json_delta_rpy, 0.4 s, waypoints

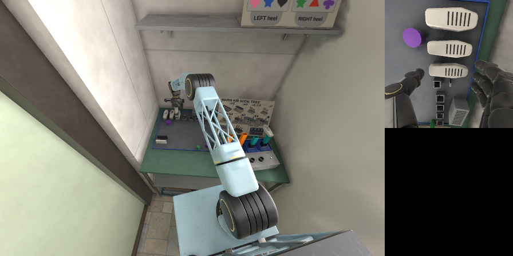R 935 113 74, 2 -1 -100, 96 -27 2, 115, tips 0 -70 176, 30 69 178, 0 68 179, -30 68 178. Base. Camera 15 186 952, 62 -14 -77, -22 -98 0

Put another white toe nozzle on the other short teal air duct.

{"arm": {"position": {"x": -0.1, "y": -1.0, "z": -22.1}, "rotation": {"roll": 0.3, "pitch": 0.2, "yaw": 0.1}, "index": {"index_x": 0.0, "index_y": 0.1, "index_z": 0.1}, "middle": {"middle_x": 0.0, "middle_y": 0.4, "middle_z": 0.0}, "ring": {"ring_x": 0.0, "ring_y": 0.1, "ring_z": 0.1}}, "base": {"forward": 0.0, "left": -0.1, "turn_left": 0.0}}
